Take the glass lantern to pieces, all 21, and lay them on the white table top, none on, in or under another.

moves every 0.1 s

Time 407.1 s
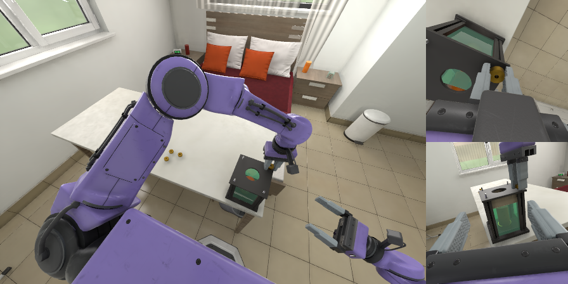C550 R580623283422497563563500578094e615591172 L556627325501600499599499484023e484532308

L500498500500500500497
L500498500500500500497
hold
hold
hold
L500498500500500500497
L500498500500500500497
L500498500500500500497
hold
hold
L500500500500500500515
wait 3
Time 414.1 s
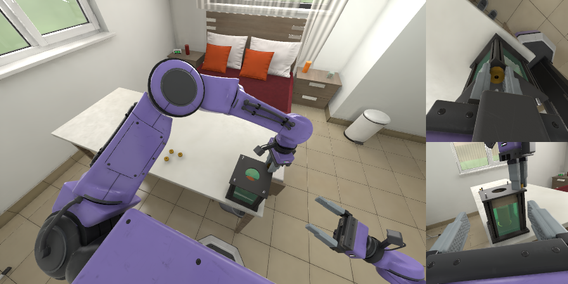C550 R580623283422496563563500578094e615591172 L557627325500600499519499402023e483534312

L500500500500433500500
L500500500500435500500
L500500500500452500500
L500500500500500500500
hold
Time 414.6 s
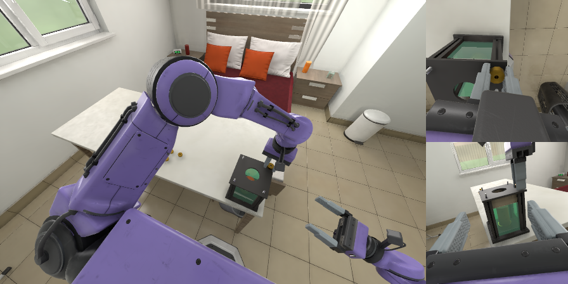C550 R580623283422496563563500578094e615591172 L557627325501600499582499442023e487529303

hold
hold
hold
L500500500500500500515
hold
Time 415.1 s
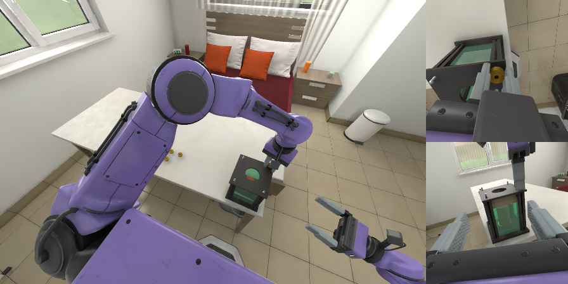C550 R580623283422497563563500578094e615591172 L557627325501600499573499432026e486530304

hold
hold
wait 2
Le492508515
Le484517528
L499500500e480525536
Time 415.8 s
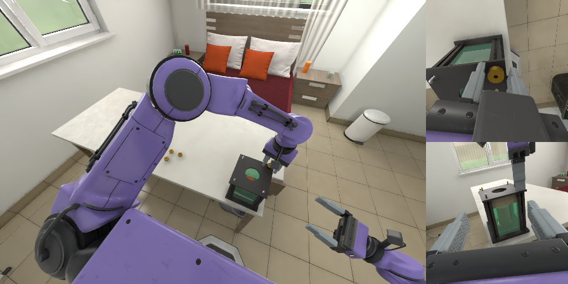C550 R580623283422496563563500578094e615591173 L557627325500600499573499432038e484532309

Le480529535
Le482534533
Le484539530
Le486543527
Le488546523
